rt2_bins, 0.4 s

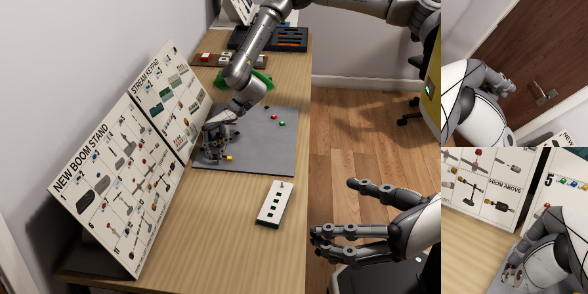R 685 -112 44, 0 42 -91, 100 0 0, 1, tips 17 39 135, 17 64 136, 7 47 74, -11 44 66. L 439 466 387, 84 -51 -20, -50 -86 10, 104, tips 9 10 133, 25 -112 135, 6 -113 135, -11 -113 131. Base. Camera 558 898 794, 9 -81 -58, -100 -8 -3

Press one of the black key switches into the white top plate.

0 128 128 132 128 128 128 255 128 128 128 128 128 128 128 128 128 128 128 128 128 128 128 128 128 128 0 128 128 128 128 128 128 128 128 128 128 128 128 128 128 128
